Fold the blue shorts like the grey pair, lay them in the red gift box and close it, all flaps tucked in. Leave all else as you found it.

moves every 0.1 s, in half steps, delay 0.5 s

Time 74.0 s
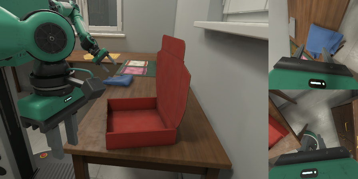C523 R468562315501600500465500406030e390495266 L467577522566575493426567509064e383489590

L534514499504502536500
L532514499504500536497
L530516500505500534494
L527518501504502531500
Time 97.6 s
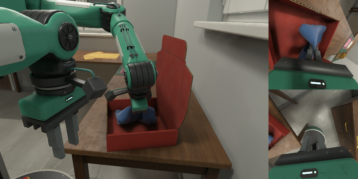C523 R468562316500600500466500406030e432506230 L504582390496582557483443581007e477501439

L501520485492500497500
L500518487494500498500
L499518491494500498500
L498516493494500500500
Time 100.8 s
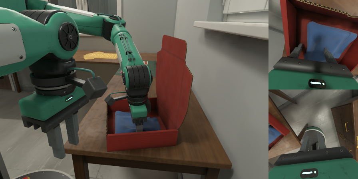C523 R468562316500600500466500406030e432506230 L505596379503599513484487598078e475511455

L497482501496478501492
L497486501497472501500
L497488503498470499495
L494490504496468499500e500496506
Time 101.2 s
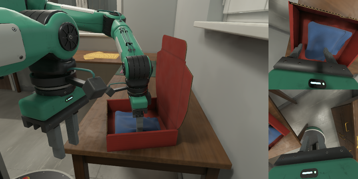C523 R468562316500600500466500406030e432506230 L505586379503600508483493598078e476505460

L494490504496468501494
L496492505496466501500
L496494505496464499495
L496496505496464499500
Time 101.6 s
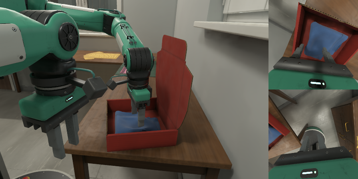C523 R468562316500600500466500406030e432506230 L505583379501600505466495594063e475505462

L496496505496464501495
L497498503496464501500
L497498503498464499497e499502504
L498498506498464499500
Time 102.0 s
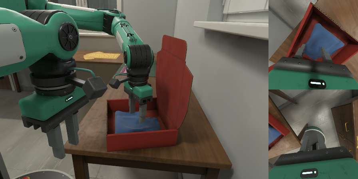C523 R468562316500600500466500406030e432506230 L504581379501600503443498582052e475505464

L498500506498462499497
L498502506500462500500
L499500504500464500497
L499500504500466500500
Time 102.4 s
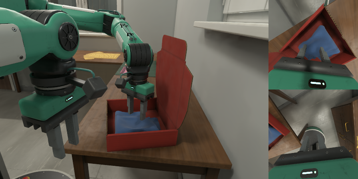C523 R468562316500600500466500406030e432506230 L504581380500600500423500563044e474506466

L499502504500468500497e501500498
L499504504500468500500
L499504504500470500500
L499504504500472500500
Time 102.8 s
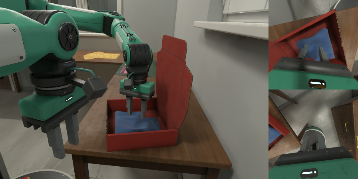C523 R468562316500600500466500406030e432506230 L504581381501600500408501539038e474507467

L501504504498474499496
L499504504498476499500
L497504503500478500500
L497504501500480500500
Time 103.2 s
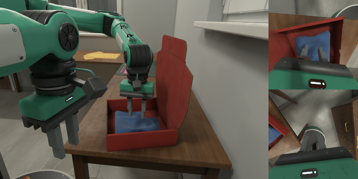C523 R468562316500600500466500406030e432507230 L504582381500600500401500511035e474508468

L499504502500484500500
L499502502500490500500
L497498501500498500503
hold
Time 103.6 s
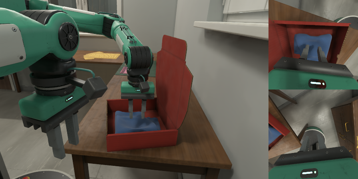C523 R468562316500600500466500406030e432507230 L505584382501600499400501495031e473510468

hold
L497498501500500500496
hold
hold
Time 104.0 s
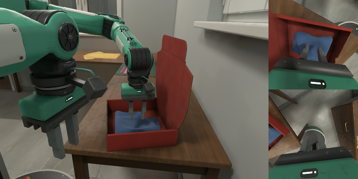C523 R468562316500600500466500406030e432507230 L505585382501600500401501484031e473510468

L501504498
L504508495
L506512494
L507514492
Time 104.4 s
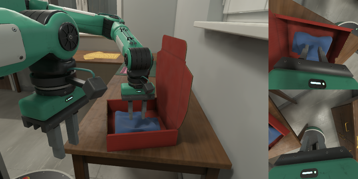C523 R468562316500600500466500406030e432507230 L505584382500600500401500485030e473510468

L505518491
L503518491500498500505e501508479
L503520492
L502520494500500500509
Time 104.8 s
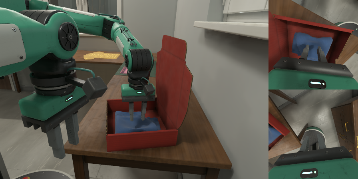C523 R468562316500600500466500406030e432507230 L505586381500600500401500485030e474511466

L499520496
L499518496500500500505
L497518497
L497514497
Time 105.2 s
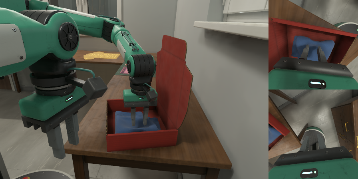C523 R469561316501600500466500406030e432506230 L507590378500600500401500484035e474513463

hold
hold
hold
R508490503500504500500 L499486504
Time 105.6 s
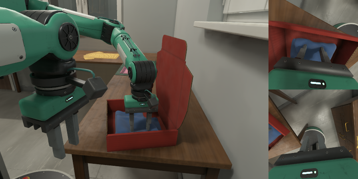C523 R468562316500600500466500406030e432506230 L507595377500600500401500484048e473516460

R517480506500508500500 L496474505
R523474508500508500500 L495464507
R525474509500510500500 L495460509
R528472510500512500500 L495456509e504474512
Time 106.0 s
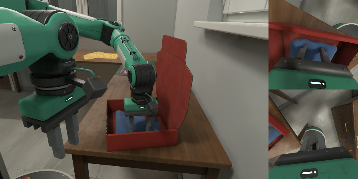C523 R468562316500600500466500406030e432506230 L507596377500600500401500484048e473517460

R529470513500512500500 L495454509
R534468512498512499500 L495452513
R535466515498514499500 L495450515498500499500
R536466517500516500500 L495452520
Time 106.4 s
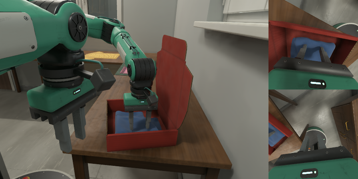C523 R474557317500600500460500409030e435506232 L507589378500600500401500484048e474513463

R536466519500516500500 L494452523500500500503
R538466520501516498500 L492452529e495470526
R539468520500516500500 L492452535500500500494
R541468523500516500500 L492450542
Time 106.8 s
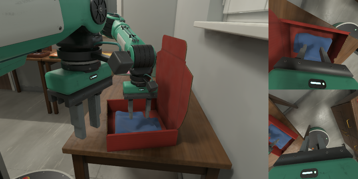C523 R481550319500600500451500413030e442506236 L506579380500600500401500484048e474508467

R539470527500518500500 L490452547500500500494
R541470527498518499500 L490450552
R541472527499518497500 L491452554
R539474529501518498500 L491452554
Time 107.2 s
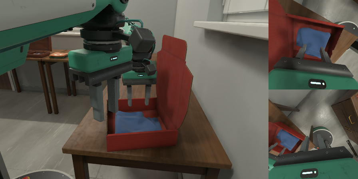C523 R490543323500600500440500420030e450504241 L505569386501600500401500484049e473501473

R539474529500518500500e537482534 L491450554502500501497e480470544
R538476530500520500500 L493450555502500501507
R537476532501520498500e534474535 L496450554500500500497
R536478536501520498500 L498448552e478476539
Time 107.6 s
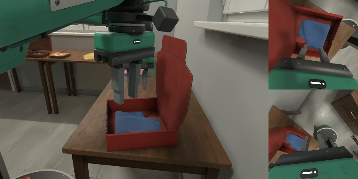C523 R500537329500600500430500429030e458503248 L504558397501600499401501484043e469496484

R535478540498522499500 L503446552
R531480543500522500500 L507442551
R529484544500520500500 L510448550500500500495
R530482542501520498500e529474544 L515448548e490490511
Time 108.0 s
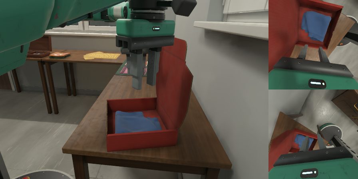C523 R509532335500600500420500440030e466499255 L503548409501600500401501484037e464490494

R530486540501518498500e524462540 L518454545e486480514
R530488536501518498500 L518466538
R531492532501518498500 L520476533500500500500
R532498528500516500500 L525488526
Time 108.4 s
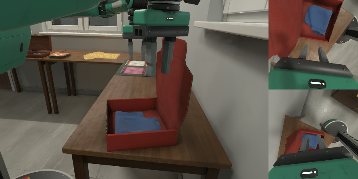C523 R517528344499600500411499454030e473494265 L505536420501600499401501484032e459484502

R536498525500514500500 L529494519502500501503
R534498523501514498500 L534496516
R531500520501512498500 L538496513500500500495
R530500517500510500500 L541496510
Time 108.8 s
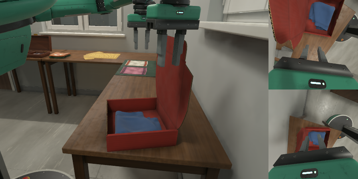C523 R524526352500600500406500467030e478489273 L509528429501600499401501484032e456481505

R529500514500510500500 L541496510
R527500514501510498500 L538498507
R522500510501508498500 L532498505e514496479
R511498506 L518498502
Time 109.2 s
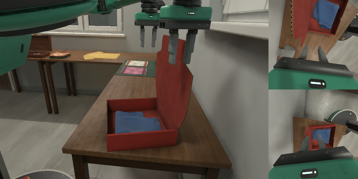C523 R532526358500600500403500477030e482488281 L517527433500600500401500484030e457481504

hold
R496498499
hold
hold
